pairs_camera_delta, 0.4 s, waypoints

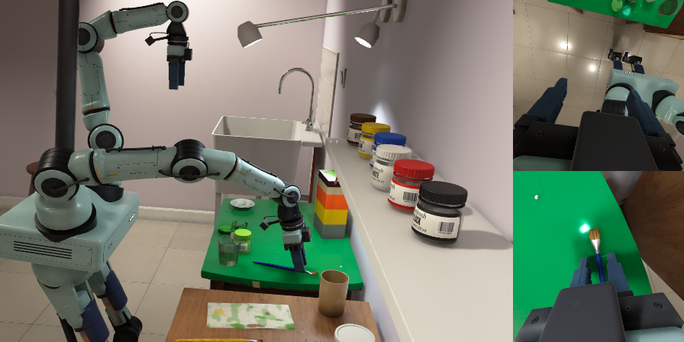R 130 275 1426, 21 94 29, -25 33 -91, 28. L -260 -285 1583, -6 95 29, -4 29 -96, 94. Camera 668, 6 -95 -29

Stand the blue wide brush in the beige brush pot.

R: position x=+1 y=+12 z=+3 rotation rx=+0.1 ry=+0.2 rz=+0.1 | L: position x=+0 y=+0 z=+0
